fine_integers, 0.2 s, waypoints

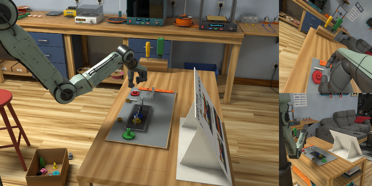R 698 91 65, 0 0 -100, 91 41 0, 16, tips 22 31 129, 23 80 130, 7 52 89, -13 49 79. Base. Camera -8 -1076 740, 47 75 -47, 85 -52 1
69751,9066,6506,16995,26415,55,1595,2210,3088,12861,2308,7966,13022,746,5220,8916,-1328,4878,7938,0,0,0

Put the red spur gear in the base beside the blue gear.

69751,9066,3906,17016,26357,116,1530,2204,3216,12877,2310,8050,13018,743,5225,8934,-1330,4877,7950,-29,0,0
